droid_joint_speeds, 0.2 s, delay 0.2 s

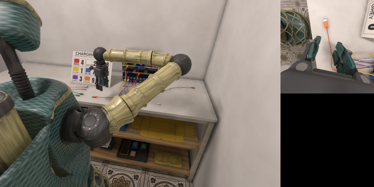R joints 113 44 84 129 108 83 -166, 535 -67 867, 3 8 -100, 94 -35 0, 48. Torso joints 405. Base. Camera -329 -454 1392, 84 11 -54, 15 -99 3

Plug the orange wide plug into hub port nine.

[-0.18, -0.11, -0.02, 0.01, -0.20, -0.08, -0.02, 0.57, -0.001, 0.000, 0.000, 0.00]
